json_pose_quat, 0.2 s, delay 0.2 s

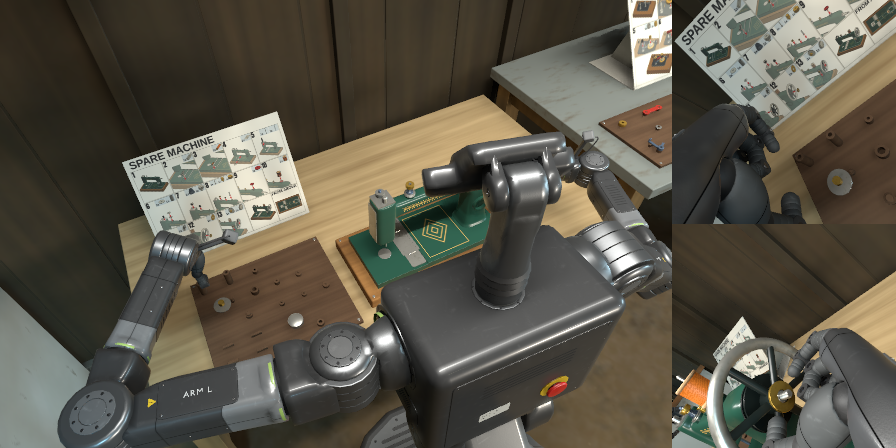R 452 -348 188, -6 100 0, 100 6 0, 26, tips 16 18 106, 16 75 108, 7 43 74, -10 41 65, -22 40 58. L 454 403 181, 0 0 -100, -100 1 0, 27, tips 16 -18 106, 16 -76 107, 6 -43 74, -10 -40 66, -21 -39 60. Base. Camera -276 295 1036, 64 -18 -75, -36 -93 -8
{"right": {"position": [0.452, -0.348, 0.188], "rotation": [0.515, -0.485, -0.514, -0.485], "gripper": 0.026, "thumb": [0.016, 0.018, 0.106], "index": [0.016, 0.075, 0.108], "middle": [0.007, 0.043, 0.074], "ring": [-0.010, 0.041, 0.065], "little": [-0.022, 0.040, 0.058]}, "left": {"position": [0.454, 0.403, 0.181], "rotation": [0.000, -0.705, 0.709, -0.001], "gripper": 0.027, "thumb": [0.016, -0.018, 0.106], "index": [0.016, -0.076, 0.107], "middle": [0.006, -0.043, 0.074], "ring": [-0.010, -0.040, 0.066], "little": [-0.021, -0.039, 0.060]}, "base": [0.000, 0.000, 0.000]}

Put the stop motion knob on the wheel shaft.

{"right": {"position": [0.453, -0.359, 0.188], "rotation": [0.515, -0.484, -0.514, -0.486], "gripper": 0.030, "thumb": [0.016, 0.015, 0.107], "index": [0.016, 0.078, 0.108], "ring": [-0.010, 0.041, 0.066], "little": [-0.021, 0.039, 0.060]}, "left": {"rotation": [0.001, -0.705, 0.709, -0.002], "ring": [-0.010, -0.040, 0.065], "little": [-0.021, -0.039, 0.059]}}
